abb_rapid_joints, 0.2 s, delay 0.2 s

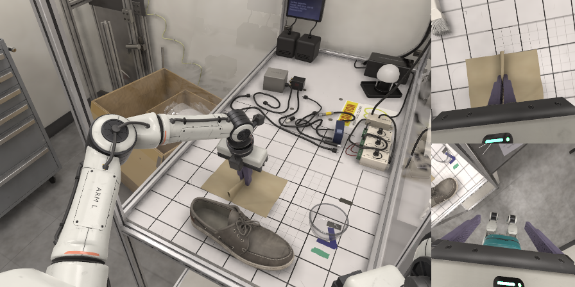R joints 130 -1 -79 62 -56 115 -105, 370 34 337, 0 0 -100, 0 -100 0, 128. L joints -37 114 13 73 108 -61 36, 469 637 16, 18 17 -97, 69 -72 0, 4. Torso joints 280. Camera 214 -6 770, 19 73 -66, 96 -27 -2
T_ROB_R: MoveAbsJ [130.2,-0.6,-78.8,62.1,-56.1,115.2,-105.4], vmax, fine, tool0;
T_ROB_R: g_MoveTo 128.0;
T_ROB_L: MoveAbsJ [-36.7,113.9,13.4,72.9,108.4,-60.9,36.3], vmax, fine, tool0;
T_ROB_L: g_MoveTo 4.0;
Set_torso [280.1];

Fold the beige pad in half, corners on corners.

T_ROB_R: MoveAbsJ [130.2,-0.5,-78.8,62.3,-56.1,115.1,-105.3], vmax, fine, tool0;
T_ROB_L: MoveAbsJ [-35.1,116.0,12.1,73.3,107.0,-63.6,37.9], vmax, fine, tool0;
T_ROB_L: g_MoveTo 0.0;
